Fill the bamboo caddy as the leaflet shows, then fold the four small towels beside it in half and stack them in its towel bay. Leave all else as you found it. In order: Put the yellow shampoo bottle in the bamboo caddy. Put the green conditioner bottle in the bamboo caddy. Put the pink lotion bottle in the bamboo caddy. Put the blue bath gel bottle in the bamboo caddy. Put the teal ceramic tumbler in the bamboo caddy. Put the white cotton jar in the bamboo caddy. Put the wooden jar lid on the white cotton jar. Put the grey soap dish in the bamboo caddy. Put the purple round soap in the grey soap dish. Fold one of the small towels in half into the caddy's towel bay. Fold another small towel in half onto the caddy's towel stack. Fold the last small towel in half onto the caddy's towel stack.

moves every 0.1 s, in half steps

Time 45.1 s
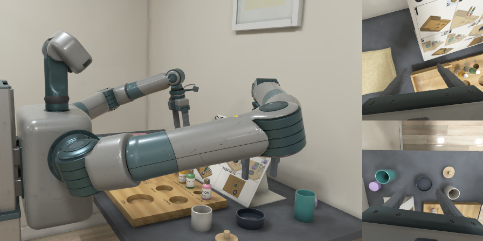C511 R561592505500600500406500466090e547536422 L504592631518598501534495406088e415553646

L503528613506524467500
L510528609508524466494
L519528593505524466500
L527526573503526467495
L535522556502528469500
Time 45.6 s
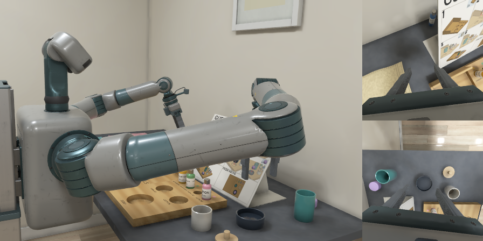C511 R561592506500600500406500466090e547537422 L507598651540591499516492402077e400561650

L541520544502528469495
L545520537501530470500
L550520534499530469495
L553522531499530469500
L553522531499528469496
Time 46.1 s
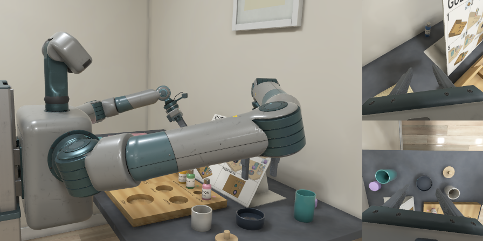C511 R561592506500600500406500466090e547537422 L516602659556582489494490401067e398569650

L553522531501528470500e524532495
L553522531502528469495
L552520530502530469500
L553520525499530469495
L551518521499530469500
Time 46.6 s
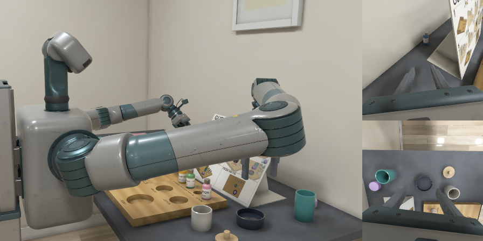C511 R561592506500600500406500466090e547536422 L528608666569567473469494405053e404576649

L554518513499528472497
L560520504501526473500
L568520493501520479500
L579526475501514484500
L589526458501506493500
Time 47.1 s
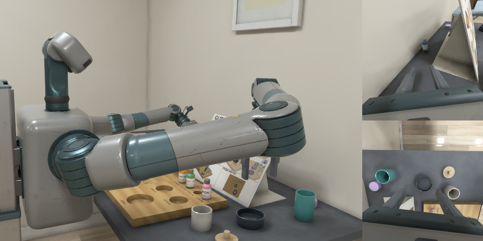C511 R561592506500600500406500466090e547536422 L542613666573556461454499411050e421583644

L593526442
L593522434501498499497e578506470
L580518438
L568514449
L546510463
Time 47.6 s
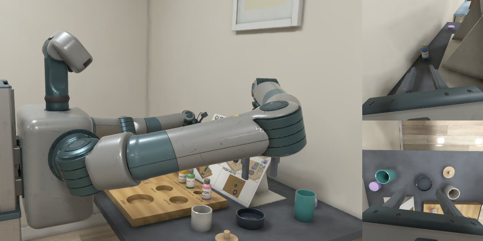C511 R561592506500600500406500466090e547536422 L559617654574555462454500411047e434584638

L530506474
L517502485
L505500491500500500500
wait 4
L497496497
L497494494
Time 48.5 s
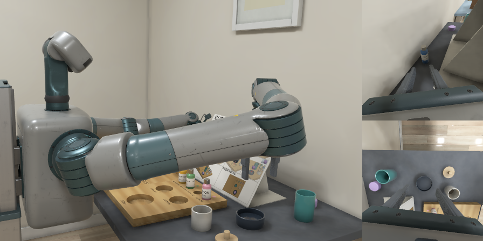C511 R561592505500600500406500466090e547536422 L562618652574556462454500411047e438585636

hold
hold
hold
L501498496
L505498491500500500503
L514500483
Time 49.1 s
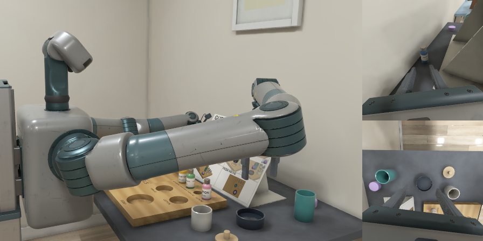C511 R561592506500600500406500466090e547536422 L562618651574556462454500411050e438585636

L522502474501500501496
L533504462
L541506454501500501495
L544504456
L539504465
